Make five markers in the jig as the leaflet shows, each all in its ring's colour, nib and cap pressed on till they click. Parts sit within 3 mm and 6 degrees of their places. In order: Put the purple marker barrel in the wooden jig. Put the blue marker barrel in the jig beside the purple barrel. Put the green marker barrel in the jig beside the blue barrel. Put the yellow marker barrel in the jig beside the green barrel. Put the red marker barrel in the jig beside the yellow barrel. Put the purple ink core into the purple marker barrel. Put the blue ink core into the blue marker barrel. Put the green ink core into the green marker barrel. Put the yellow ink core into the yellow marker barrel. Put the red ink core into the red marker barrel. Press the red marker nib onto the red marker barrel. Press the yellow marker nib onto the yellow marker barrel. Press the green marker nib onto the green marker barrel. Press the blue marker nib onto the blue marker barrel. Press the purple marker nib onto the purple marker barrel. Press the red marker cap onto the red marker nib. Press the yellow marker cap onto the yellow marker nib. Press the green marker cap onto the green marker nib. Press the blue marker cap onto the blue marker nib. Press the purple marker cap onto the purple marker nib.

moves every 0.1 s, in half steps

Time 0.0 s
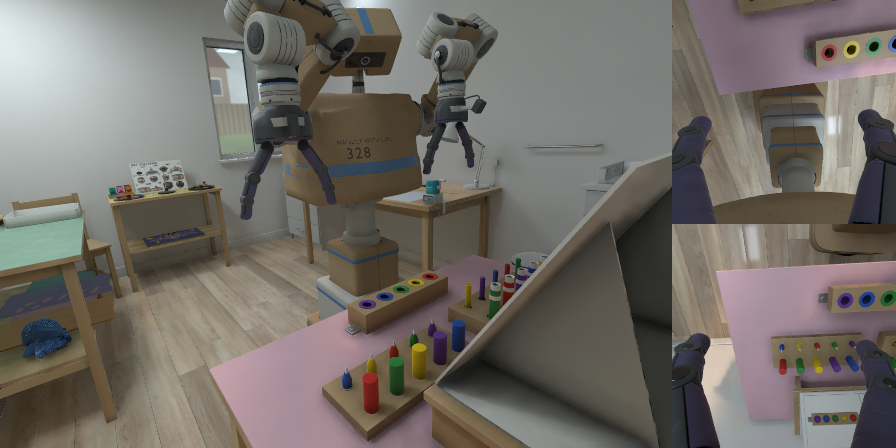C515 R484526381501600500585499553126t500426646i500574647e503451430 L569522448501600500414501449126t500575646i500426647e598444495

R500496504 L500498504
B501496497
B503486489
B506472479
B509460470
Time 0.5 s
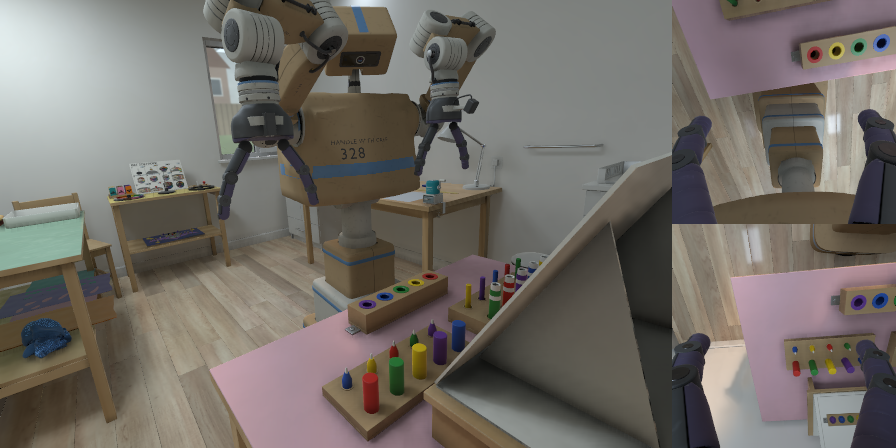C515 R473525377500600500587500549126t500426646i500574647e496451427 L561522441500600500412500452126t500575646i500426647e592444488

B511450463
R496500500 B512442457
B513440455
B513440455
B511446460
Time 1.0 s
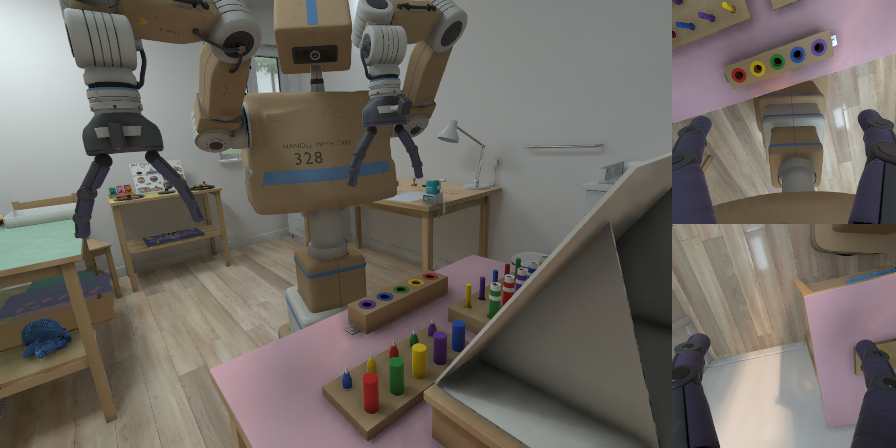C515 R427526365501600500594499535126t500426646i500574647e460451412 L524522414501600500406501467126t500575646i500426647e565444458

B510452465
B508463473
B505478483
hold
hold
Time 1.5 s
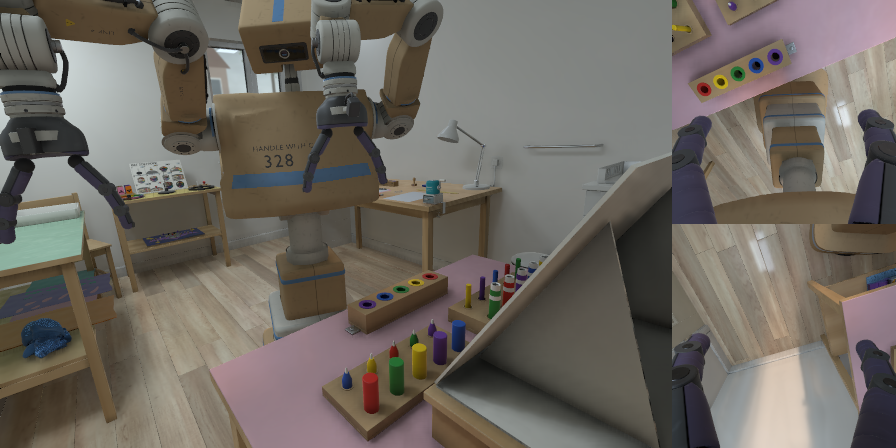C515 R408526363501600500596499528126t500426646i500574647e440451406 L507522405501600500404501473126t500575646i500426647e548443443

hold
hold
hold
hold
hold
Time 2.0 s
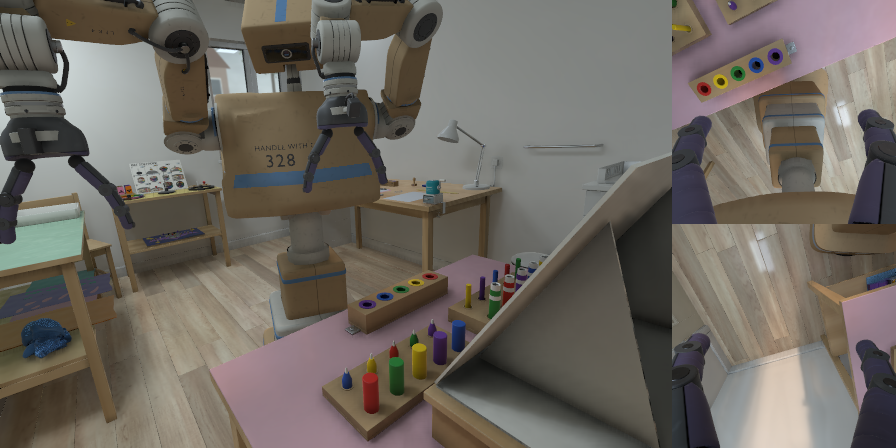C515 R407526363501600500596499528126t500426646i500574647e439451406 L507522405501600500404501473126t500575646i500426647e547444443

hold
hold
hold
L518502503500494500500t500498500i500503500
L542508502500486500500t500488500i500512500e530496504
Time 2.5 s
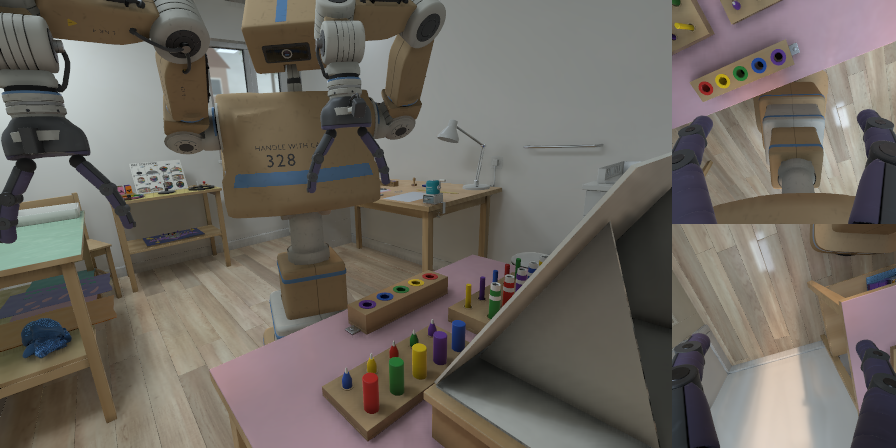C515 R407526363501600500596499528126t500426646i500574647e439451406 L510523405501600500405501470126t500573646i500428647e549444443

L570516500500478500500t500488500i500512500e552500505
L590522499500470500500t500490500i500511500e568510502
L602526496500466500500t500493500i500511500
L606526496500464500500t500495500i500511500
L602528496500464500500t500495500i500511500
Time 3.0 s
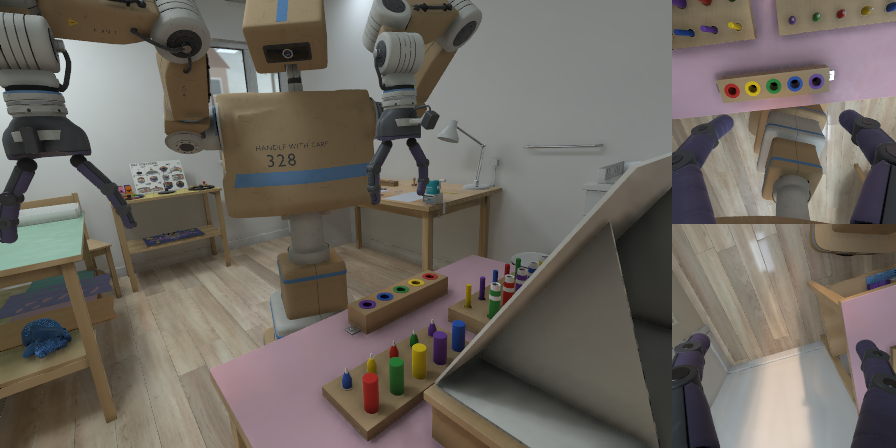C515 R408526363501600500596499528126t500426646i500574647e439451406 L534530403500600500417500444092t500557646i500448647e567446445

L598528496500466498500t500494500i500511500
L600528496500464498500t500493500i500511500
L600528496498464498500t500492500i500511500
L600528496498464500500t500492500i500512500
L600528496500464500500t500492500i500512500
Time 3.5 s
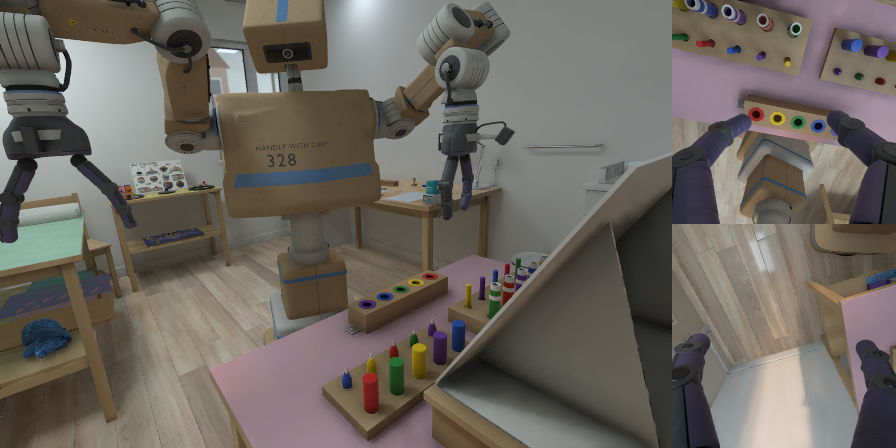C515 R408526363501600500596499528126t500426646i500574647e439451406 L561538401500600500440500420064t500545646i500465647e583453449

L602530496500464498500t500492500i500512500
L600532496500466498500t500492500i500506500
L594544495500464498500t500489500i500506500
L584558493498464498500t500488500
L564572496498466498500i500502500
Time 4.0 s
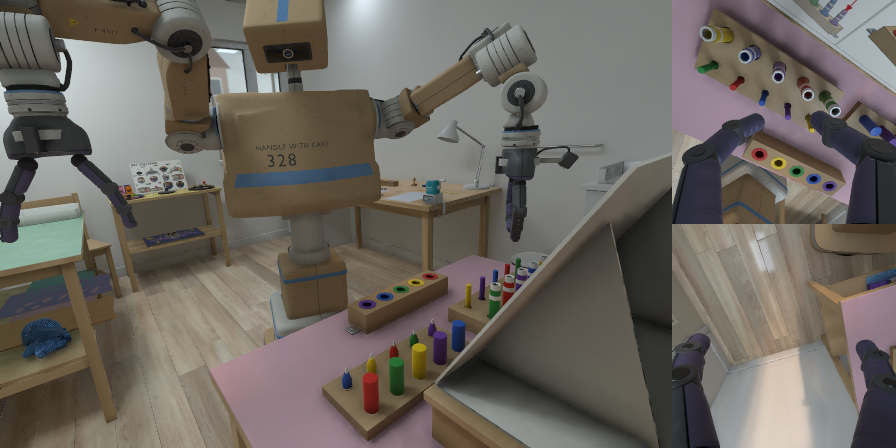C515 R408526363501600500596499528126t500426646i500574647e439451406 L585551399500600501469501405038t500530647i500475647e593462451

L546578499498468498500t500494498i500511497
L522564501498476498500t500496500i500501500
L504542502498484498500t500493498i500509497
L496520502t500498501i500496501
L496506502500498500500
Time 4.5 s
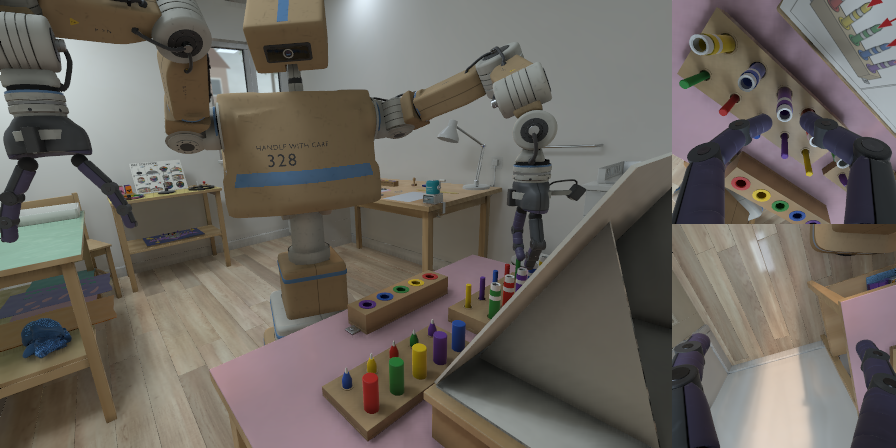C515 R408526363501600500596499528126t500426646i500574647e439451406 L590564399501600500484501401026t500523646i500480646e597472449

Lt500502501
hold
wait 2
L496494502
L496492504
hold
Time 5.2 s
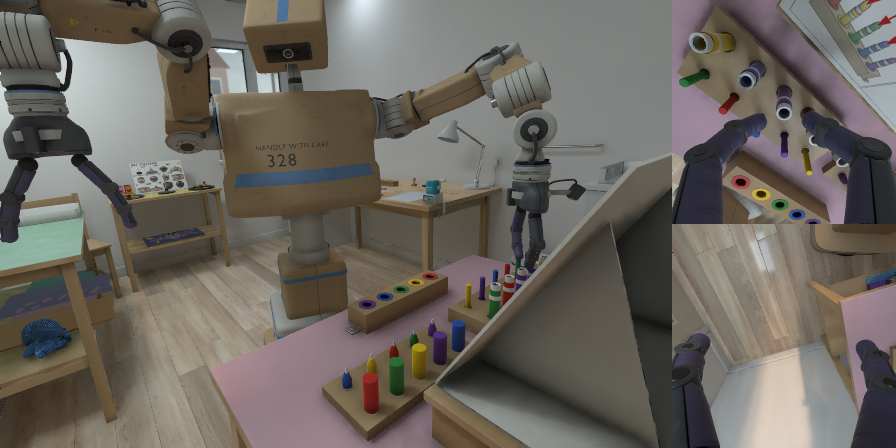C515 R408526363501600500596499528126t500426646i500574647e439451406 L590563399501600501484501401031t500524646i500477647e597472449

hold
hold
L496514502
L496530502
L498540502
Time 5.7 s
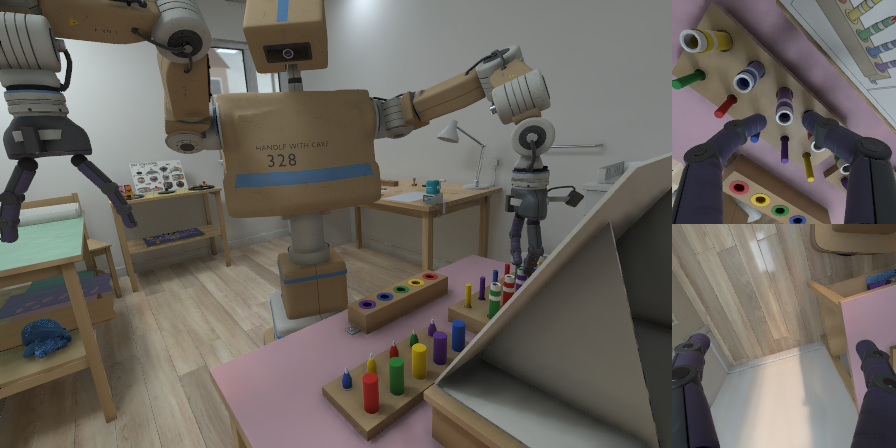C515 R408526363501600500596499528126t500426646i500574647e439451406 L589568400501600501484501401031t500524646i500477647e597473449

L498540502t500494500i500505500e501538490
L498530502
L498514504t500494500i500505500
L498504502t500494500i500505500
Lt500494500i500505500
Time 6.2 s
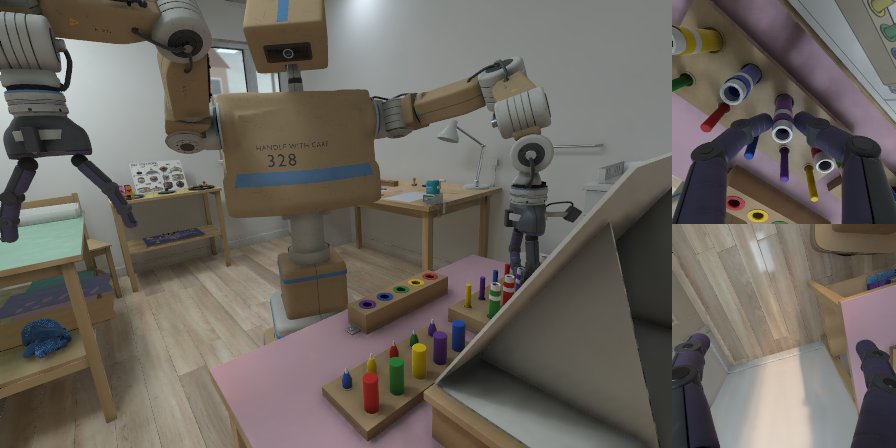C515 R408526363501600500596499528126t500426646i500574647e439451406 L589574399501600501484501401017t500516646i500482647e597479448

Lt500494500i500505500
Lt500497498i500505498
Lt500494497i500511496
L500494504t500490495i500517493
L500478504
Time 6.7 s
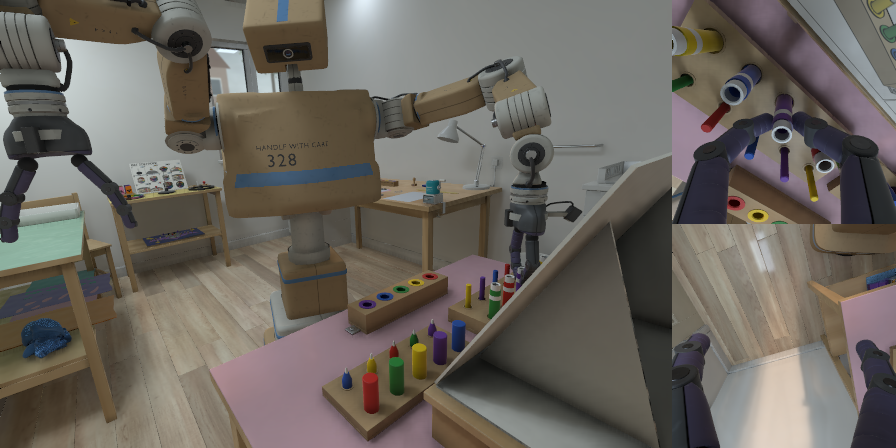C515 R408526363501600500596499528126t500426646i500574647e439451406 L589573400501600501484501401013t500514646i500485647e597479448

L500456502t500488495i500517493
L498428502
L494406502t500489496
L478400503t500490496i500515494
L456412505t500489496i500517493e472442500
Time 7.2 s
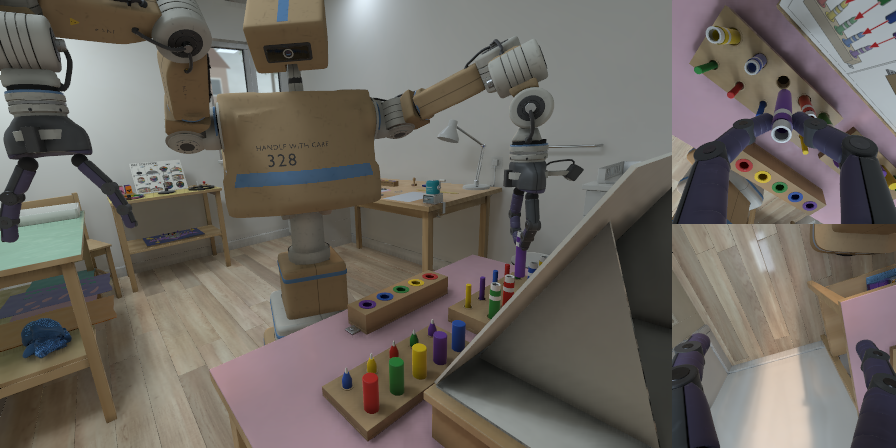C515 R408526363501600500596499528126t500426646i500574647e439451406 L587553400501600500484500401012t500514646i500485647e597469451

L428448502e465458488
L404482502e460482472
L394506500t500491496i500514494e460500464
L394516500t500492497i500513495
L390520502t500493497i500511496
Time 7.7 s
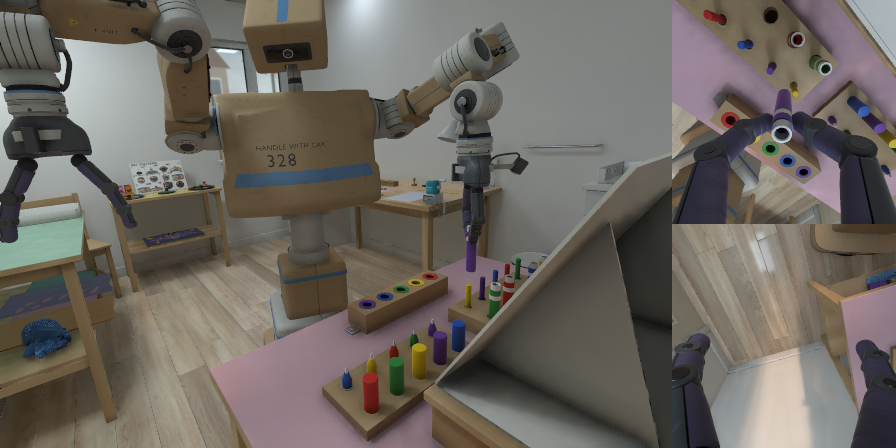C515 R408526363501600500596499528126t500426646i500574647e439451406 L561551399501600501484501401012t500514646i500485647e587463445

L392520502t500494498i500509497
L394520500t500495498i500508497
L402520498
L400522498
L398520500
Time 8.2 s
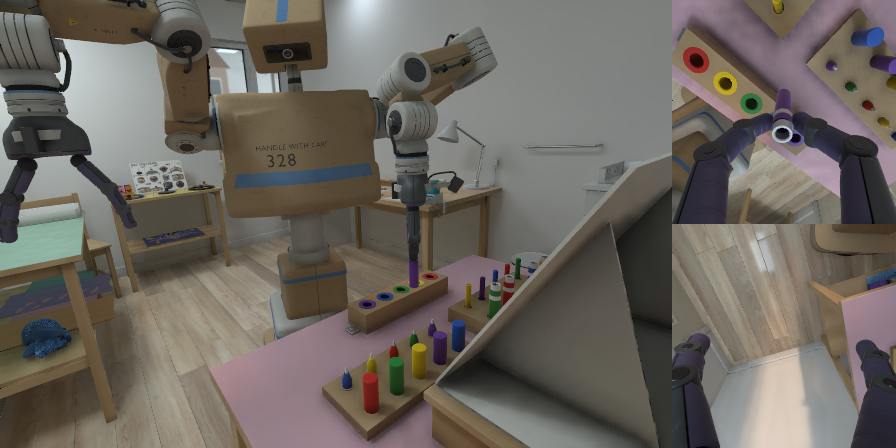C515 R408526363501600500596499528126t500426646i500574647e439451406 L534557399501600501484501401013t500514646i500484647e572468434

L398520502
L404518504
L426512502
L450506501
L476502501
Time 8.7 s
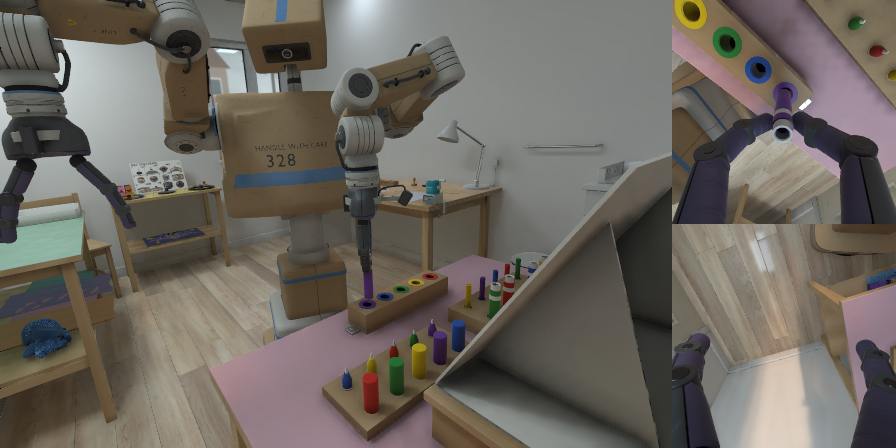C515 R408526363501600500596499528126t500426646i500574647e439451406 L513561398501600501484501401013t500514646i500484647e554472429

hold
hold
hold
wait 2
L502498504
L504498504
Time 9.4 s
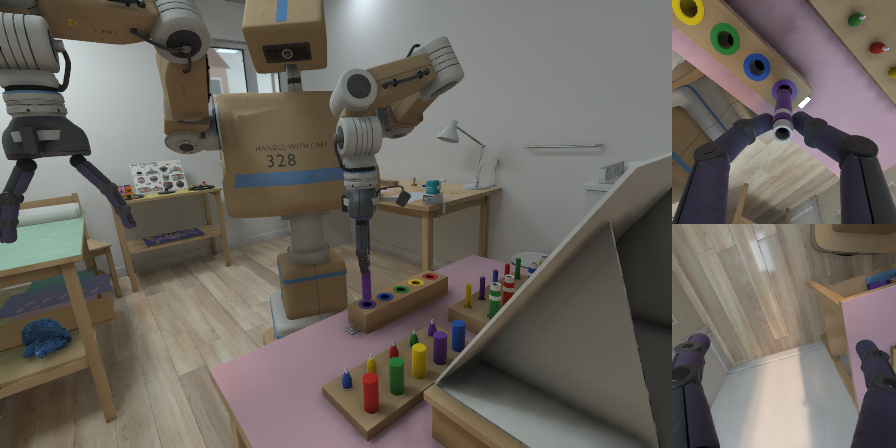C515 R408526363501600500596499528126t500426646i500574647e439451406 L513561398501600501484501401013t500514646i500484647e554472428

hold
hold
hold
L500504502
L500512502
L500518502
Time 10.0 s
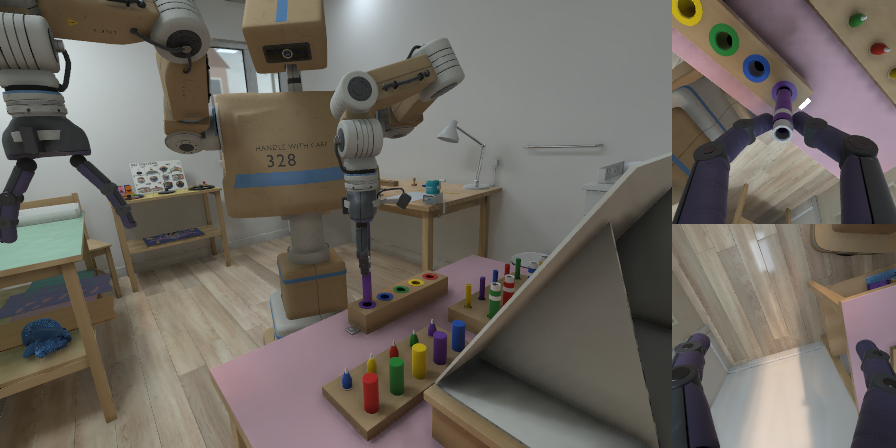C515 R408526363501600500596499528126t500426646i500574647e439451406 L513563398501600501484501401013t500514646i500484647e554473428

L500522502
L500528504
L500534504
L500532504e496516496
L502526502t500496499i500506498
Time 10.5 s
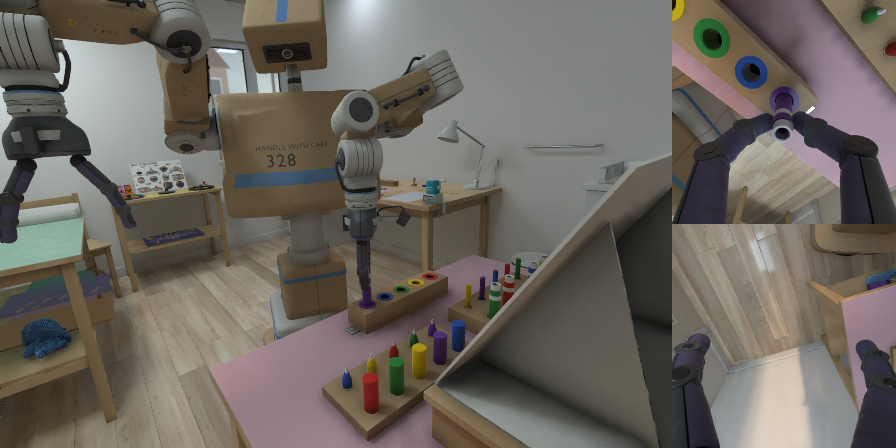C515 R408526363501600500596499528126t500426646i500574647e439451406 L513570398501600501484501401013t500514646i500484647e553478427

L502514502t500499499i500502499
L502506502t500501500i500499500
Lt500503500i500497500
Lt500505500i500495500
Lt500509500i500492500
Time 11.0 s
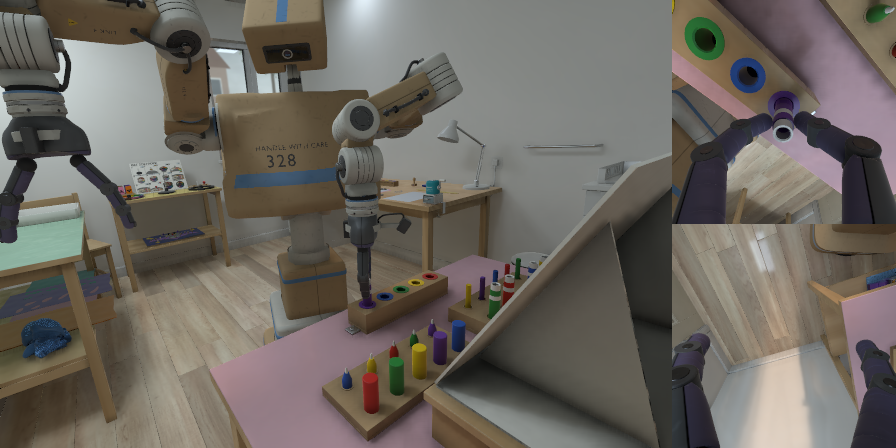C515 R408526363501600500596499528126t500426646i500574647e439451406 L513574398501600501484501401020t500518646i500481647e552479427

Lt500507500i500495500
Lt500503500
L502494504
L502478504
L510460503
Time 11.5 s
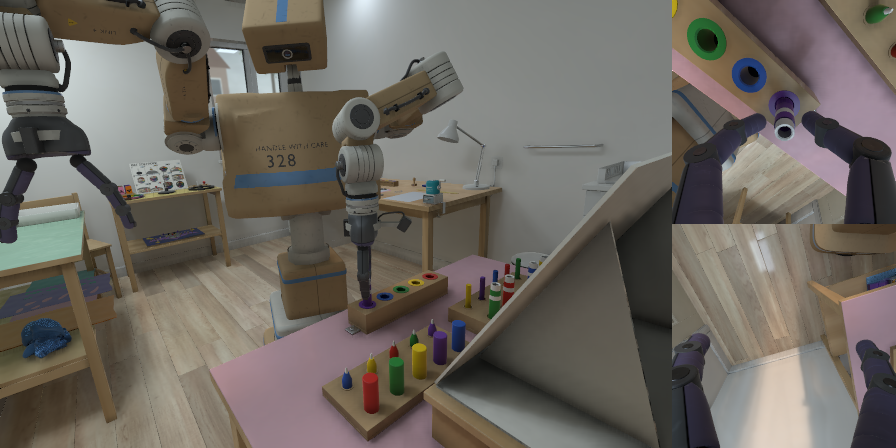C515 R408526363501600500596499528126t500426646i500574647e439451406 L513572398501600501484501401031t500524646i500476647e553478427

L543454508
L579462513
L603476516
L611488514
L613494512
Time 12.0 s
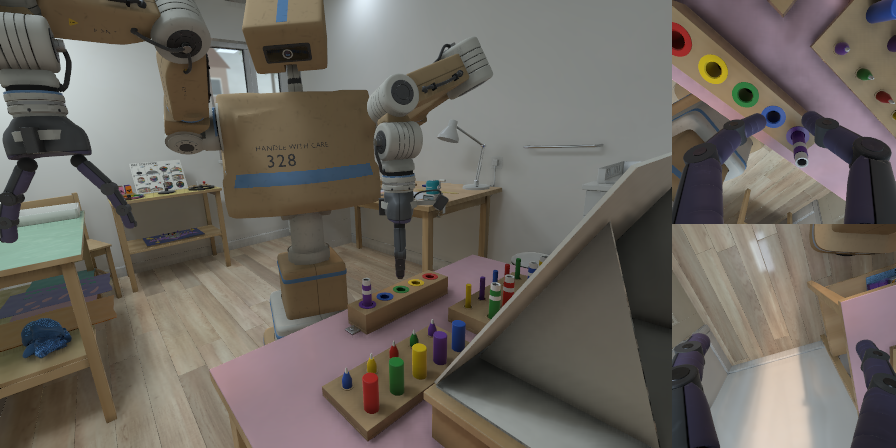C515 R408526363501600500596499528126t500426646i500574647e439451406 L533564400500600500484500401031t500524646i500476647e571472433

L613496512
L615498511
L615498511
L615496513e557494543
L611496514
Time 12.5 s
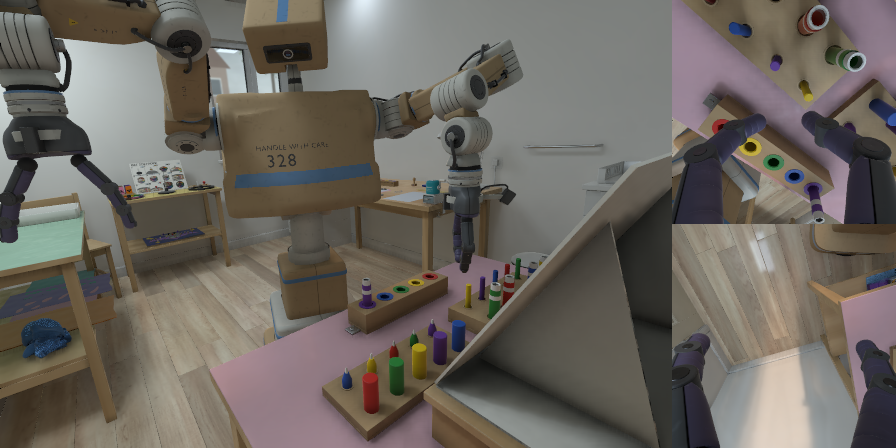C515 R408526363501600500596499528126t500426646i500574647e439451406 L564564403500600501484501401031t500524646i500476647e591471444

L607498512
L609498512
L607496512
L593496513
L573496512
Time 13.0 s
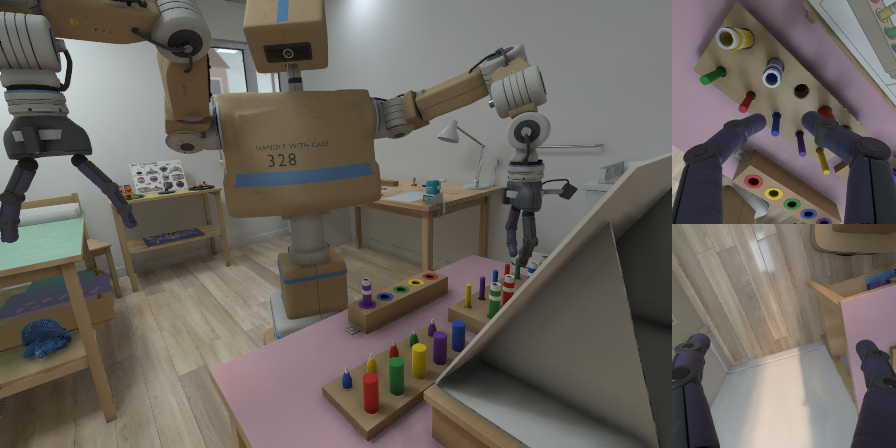C515 R408526363501600500596499528126t500426646i500574647e439451406 L592564406500600501484501401031t500524646i500476647e602472455

L549496509
L524494507
L508496504
hold
hold
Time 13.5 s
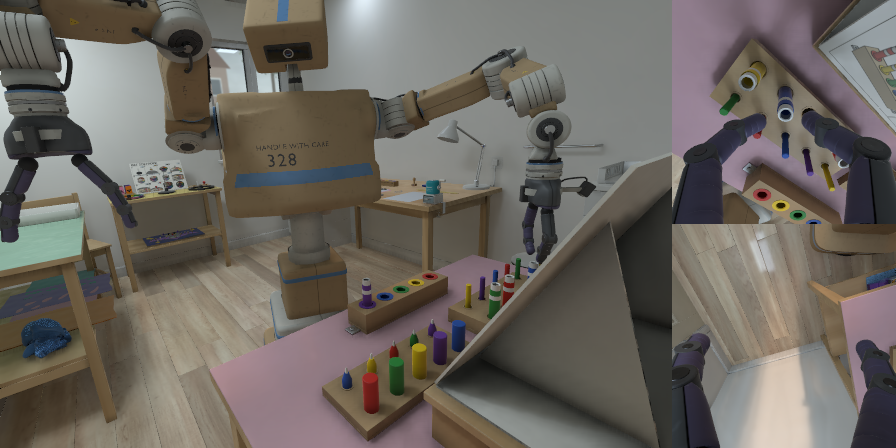C515 R408526363501600500596499528126t500426646i500574647e439451406 L599564407501600501484501401031t500524646i500476647e603472457

hold
hold
L496496502
L494496500
L494496500
hold
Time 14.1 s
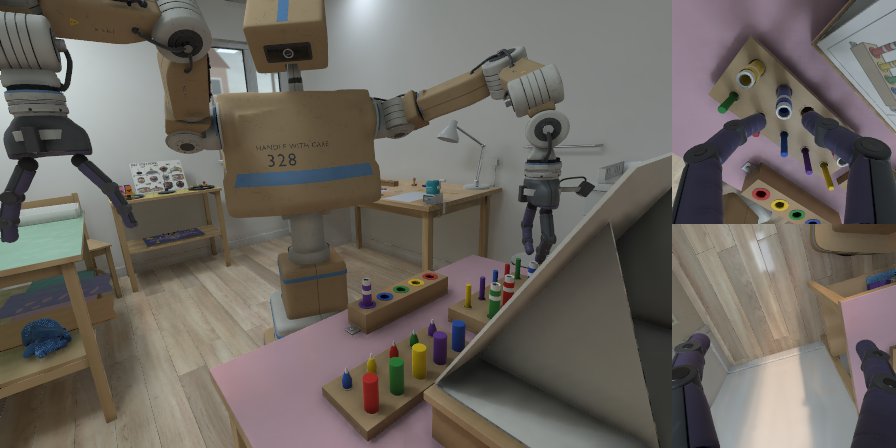C515 R408526363501600500596499528126t500426646i500574647e439451406 L599564406501600501484501401031t500524646i500476647e603472457

hold
L500512504
L500528504
L498538502
L498536502t500494500i500505500
